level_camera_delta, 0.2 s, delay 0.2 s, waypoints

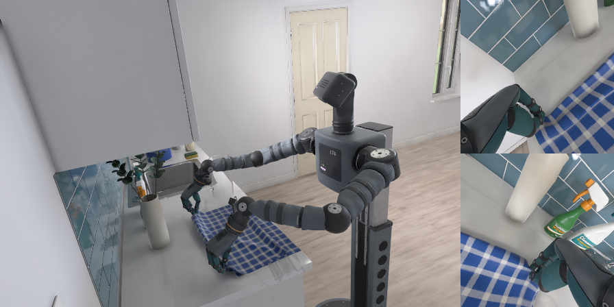R -253 626 1091, 1 100 0, -98 1 -20, 0, tips 15 34 124, 21 48 125, 2 47 125, -12 47 122, -28 49 109. L -112 625 727, -1 100 -1, 96 1 28, 0, tips 17 -39 123, 21 -47 124, 8 -48 125, -13 -47 122, -27 -49 109. Camera 673, -4 32 95, 99 13 0

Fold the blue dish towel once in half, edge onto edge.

R504496501500500500500t504535483i497480490m503490495r500501500l500501500 L502495502501500500500t503470484i497519490m498509494r500499500l500500500
